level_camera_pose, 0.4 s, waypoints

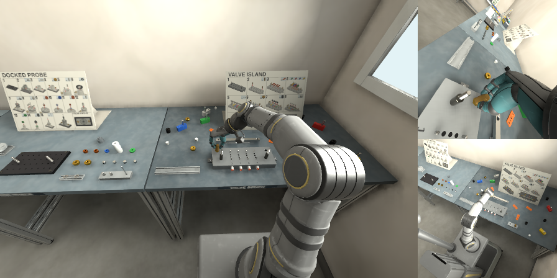R 36 491 461, 1 100 -1, -95 1 31, 10, tips 11 26 104, 18 50 105, 3 47 105. Base. Camera 551, 0 69 72, 100 0 0
R509623365501600499405501531010t500500500i500500500m500500500 B500500500

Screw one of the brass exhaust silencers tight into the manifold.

R509623365501600499463501593000t503513497i500494498m501497499
